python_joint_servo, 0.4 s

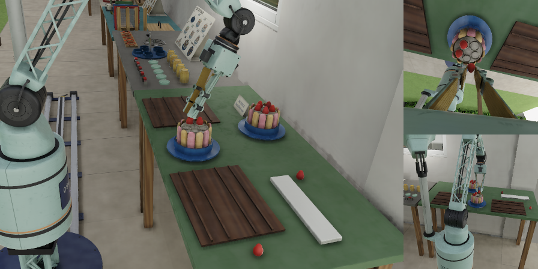R joints -6 27 106 -6 73 -9, 590 25 173, -42 -15 -90, 32 -95 1, 25. Torso joints 15. Base. Camera 478 -1209 743, 11 87 -47, 99 -9 7
arm.servo_j([-0.107, 0.464, 1.858, -0.109, 1.271, -0.160])
arm.gripper.move(0.025)
torso.move(0.015)
base.move(0.000, 0.000, 0.000)

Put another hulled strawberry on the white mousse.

arm.servo_j([-0.131, 0.472, 1.896, -0.093, 1.224, -0.142])
arm.gripper.move(0.023)
